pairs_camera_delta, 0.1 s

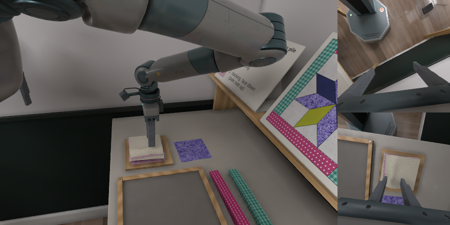R -67 99 836, -2 86 51, -18 -50 85, 44. L -608 -48 863, -1 86 51, -99 -9 13, 128. Base. Camera 598, 1 -86 -51

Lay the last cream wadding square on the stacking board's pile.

R: position x=+3 y=+4 z=+5 rotation rx=-0.1 ry=+0.2 rz=-0.4 grip=+3 | L: position x=+0 y=+0 z=+0 rotation rx=+0.1 ry=+0.0 rz=+0.0 | base forward=+0 left=+0 turn_left=+0.0
